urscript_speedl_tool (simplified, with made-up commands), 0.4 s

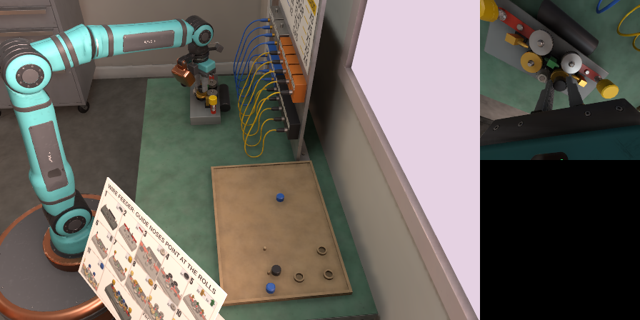R -126 916 1288, 1 100 0, 77 0 -64, 25. Base. Camera 1018, 1 71 70, 100 -2 0

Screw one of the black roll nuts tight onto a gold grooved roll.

speedl(in_tool([0.000, 0.002, 0.000, 0.00, 0.00, -0.01]), a=5)
rq_move(175)
set_base([0.000, 0.000, 0.000])
